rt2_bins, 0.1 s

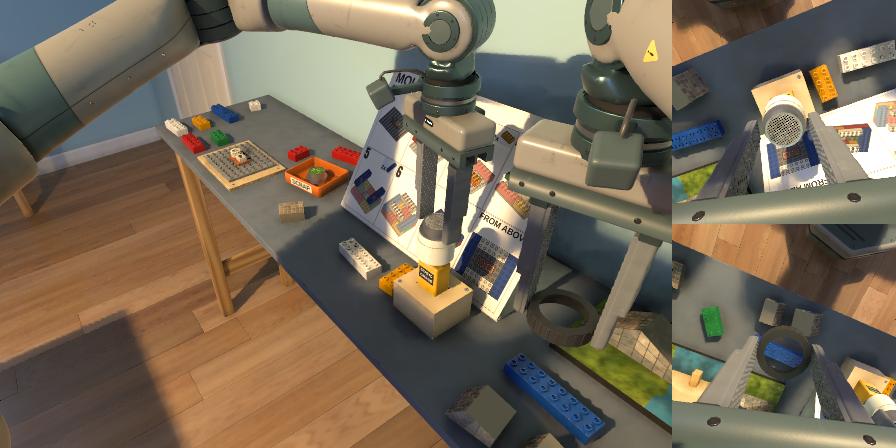R 629 -49 232, -2 0 -100, -45 90 1, 58. L 651 190 176, 0 0 -100, 0 100 0, 56. Camera 342 -256 559, 27 77 -58, 92 -38 -6

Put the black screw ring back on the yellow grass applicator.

0 128 128 128 128 128 128 158 128 128 130 128 128 128 143
